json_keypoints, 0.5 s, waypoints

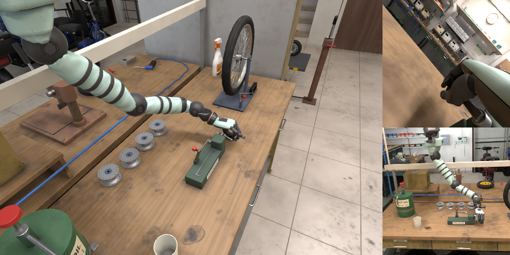R 441 468 45, 45 -5 -89, 86 28 42, 2, tips 15 39 123, 22 60 126, 5 52 123, -11 36 62, -41 107 100. Base. Camera 706 -398 825, -40 68 -62, 88 48 -4
{"arm": {"points": [386.7, 474.3, 151.5, 431.5, 465.0, 40.0, 450.9, 471.3, 49.6], "thumb": [14.9, 38.8, 123.4], "index": [21.6, 60.1, 125.5], "middle": [5.0, 52.5, 123.5], "ring": [-11.0, 36.1, 61.5], "little": [-40.9, 107.1, 99.9]}, "base": [0.0, 0.0, 0.000]}

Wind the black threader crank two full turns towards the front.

{"arm": {"points": [330.2, 475.3, 128.9, 374.7, 465.9, 17.3, 394.4, 472.2, 27.0], "thumb": [14.9, 35.2, 124.2], "index": [20.7, 52.0, 124.0], "middle": [5.0, 52.4, 123.8], "ring": [-11.3, 38.0, 57.8], "little": [-42.5, 114.0, 94.3]}}
